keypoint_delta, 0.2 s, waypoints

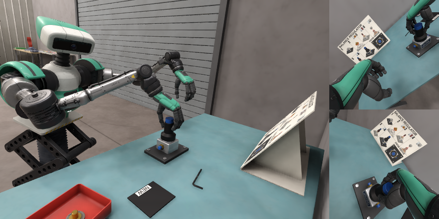R 37 285 689, 1 100 0, 99 -1 -11, 29, tips 15 26 124, 21 69 125, 4 70 125, -13 65 122, -28 68 110. L 106 236 949, 0 100 0, -70 0 72, 45, tips 15 -17 125, 21 -76 126, 4 -76 125, -12 -76 122, -28 -79 109. Camera 399, 2 31 95, 100 -7 0

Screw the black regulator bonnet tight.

R502500501515501502482501495t504526491i499485496m501492498r500499500l500500500 L500500500498501503504501497t500500500i500500500m500500500r500500500
